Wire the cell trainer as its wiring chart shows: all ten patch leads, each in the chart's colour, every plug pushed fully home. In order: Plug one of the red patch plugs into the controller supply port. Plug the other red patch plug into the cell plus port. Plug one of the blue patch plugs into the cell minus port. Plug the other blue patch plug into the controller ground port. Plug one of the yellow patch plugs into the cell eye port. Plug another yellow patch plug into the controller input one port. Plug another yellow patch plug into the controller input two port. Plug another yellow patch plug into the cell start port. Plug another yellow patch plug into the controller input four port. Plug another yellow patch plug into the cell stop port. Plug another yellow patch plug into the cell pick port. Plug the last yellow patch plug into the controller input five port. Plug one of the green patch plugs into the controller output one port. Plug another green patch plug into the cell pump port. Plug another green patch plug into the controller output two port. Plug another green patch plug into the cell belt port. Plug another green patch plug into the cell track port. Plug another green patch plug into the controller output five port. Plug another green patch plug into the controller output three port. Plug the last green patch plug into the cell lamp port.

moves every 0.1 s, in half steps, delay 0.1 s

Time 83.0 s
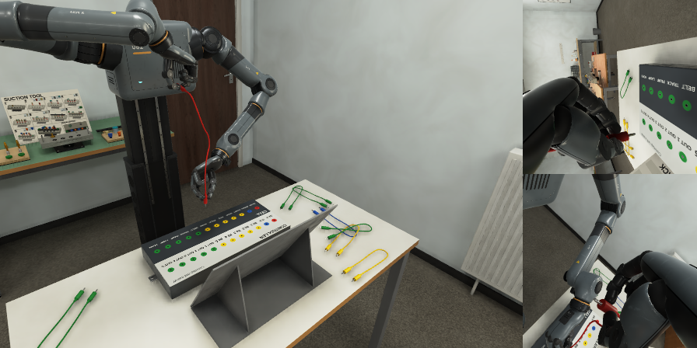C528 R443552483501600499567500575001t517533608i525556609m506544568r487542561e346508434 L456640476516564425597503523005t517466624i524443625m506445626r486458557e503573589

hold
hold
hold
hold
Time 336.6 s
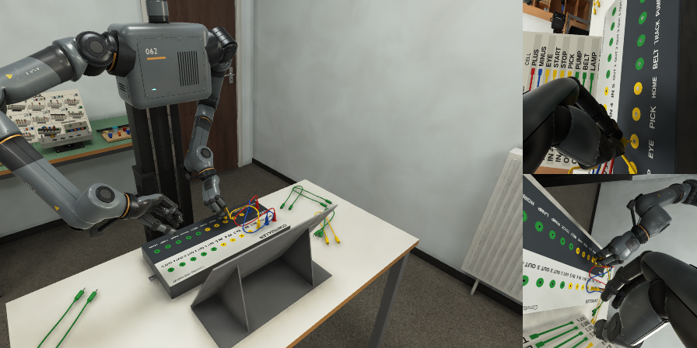C528 R441634427575566499501501600024t517526624i525567625m506567624r487541566e343547423 L465666490551586499503499600001t518467624i524452624m506447626r486457557e442589593

L502500501501500506500
L502498501504500509500
L503498499505500510500
L503498499504502509500
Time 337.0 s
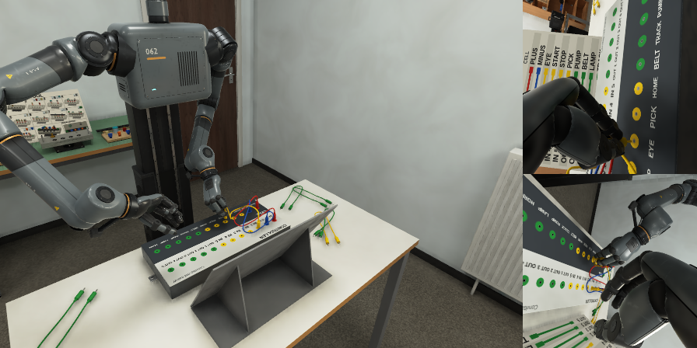C528 R441634427575566499501501600024t517526624i525567625m506567624r487541566e343547423 L466665490548588500503498600001t518467624i524452624m506447626r486457558e442589593

L503498499501502506500
L500500500501500503500
hold
hold
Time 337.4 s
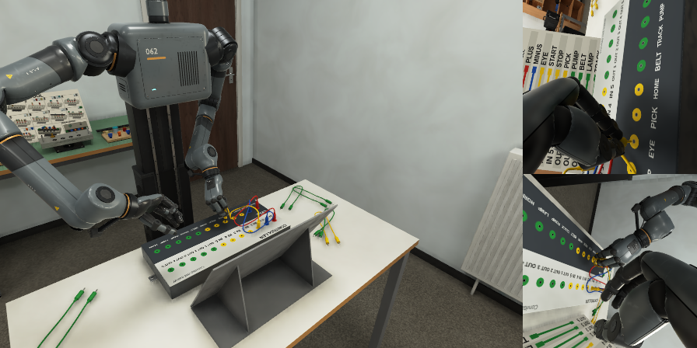C528 R441634426575566499501501600024t517526624i525567625m506567624r487541566e343547423 L466665489544590501504497600001t518467624i524452624m506447626r486457558e443589593

L499500502
hold
L501502503
L502504501
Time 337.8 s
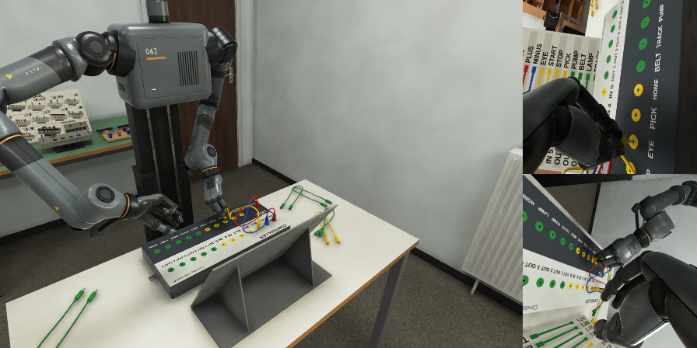C528 R441634427575566499501501600024t517526624i525567625m506567624r487541566e343547423 L466665490544590501504497600001t518467624i524452624m506447626r486457558e443589593

L500504500
L500504500
L500506500
L500506500
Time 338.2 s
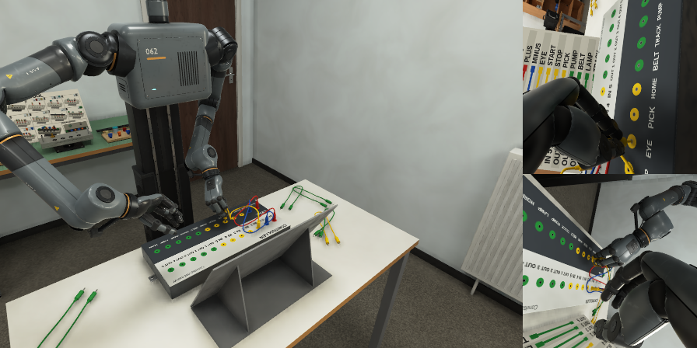C528 R441634427575566499501501600024t517526624i525567625m506567624r487541566e343547423 L466666490544590501504497600001t518467624i524452624m506447626r486457558e443589593

L500504500
L501504503
L501504503
hold
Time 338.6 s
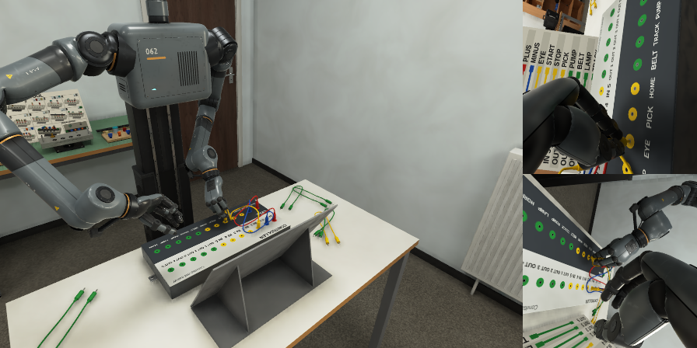C528 R441634427575566499501501600024t517526624i525567625m506567624r487541566e343547423 L466667490544590501504497600001t518467624i524452624m506447626r486457558e443589593

L500502500t499490497m500509495
Lr500500499
Lt500486495i500501499m500511494
Lt501478492i500505498m500514492r500501500
